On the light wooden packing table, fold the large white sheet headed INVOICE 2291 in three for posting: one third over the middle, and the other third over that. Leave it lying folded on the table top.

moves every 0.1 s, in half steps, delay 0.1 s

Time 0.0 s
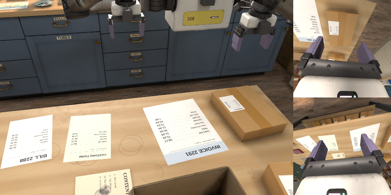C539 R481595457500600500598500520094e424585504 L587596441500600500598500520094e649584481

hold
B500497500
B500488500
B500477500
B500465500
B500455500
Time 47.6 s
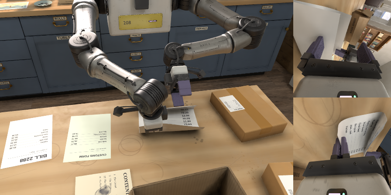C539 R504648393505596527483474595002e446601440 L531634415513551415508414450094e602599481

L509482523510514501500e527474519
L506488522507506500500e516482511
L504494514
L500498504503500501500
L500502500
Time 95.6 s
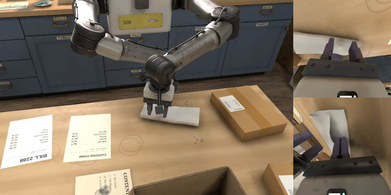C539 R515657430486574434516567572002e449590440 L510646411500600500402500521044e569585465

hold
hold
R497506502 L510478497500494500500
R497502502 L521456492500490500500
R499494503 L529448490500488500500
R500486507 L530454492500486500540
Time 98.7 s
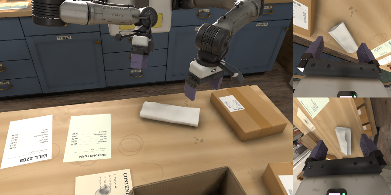C539 R492624449490587451518550585093e422566442 L544619407499600500416500445094e589569475

hold
hold
hold
hold
hold
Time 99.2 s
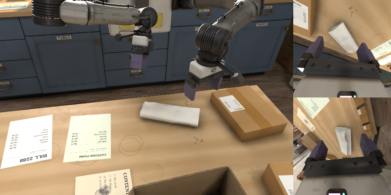C539 R492624449490587451518550585093e422566442 L544619407499600500416500445094e589569475

hold
hold
hold
hold
hold
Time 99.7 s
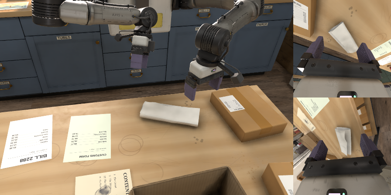C539 R492624449490587451518550585093e422566442 L544619407499600500416500445094e589569475

done
